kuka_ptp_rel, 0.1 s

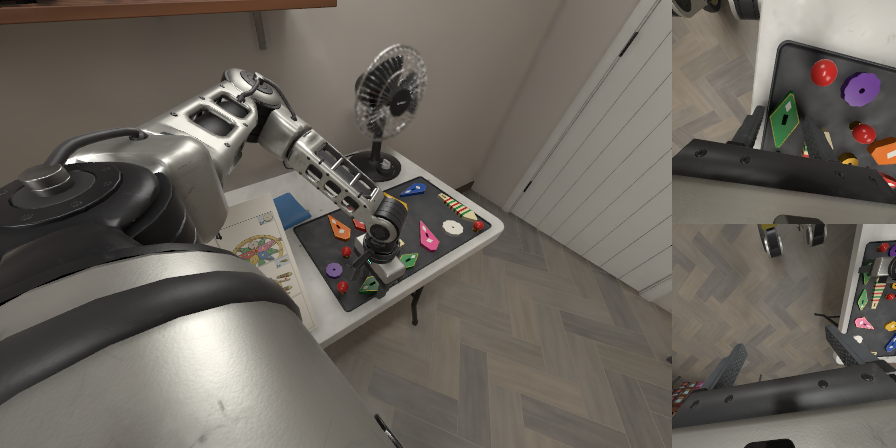R joints 104 32 -68 101 -71 116 -104, 385 -120 1139, 0 0 -100, 0 100 0, 110. L joints 87 52 -123 115 71 -60 58, 352 224 765, 0 0 -100, 19 98 0, 54. Torso joints 392. Base. Head 49 46. Camera 93 61 1266, 46 52 -72, 75 -66 0

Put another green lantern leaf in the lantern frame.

L: PTP_REL {A1 -0.04, A2 -0.02, A3 -0.01, A4 -0.05, A5 -0.01, A6 0.05, A7 -0.01}
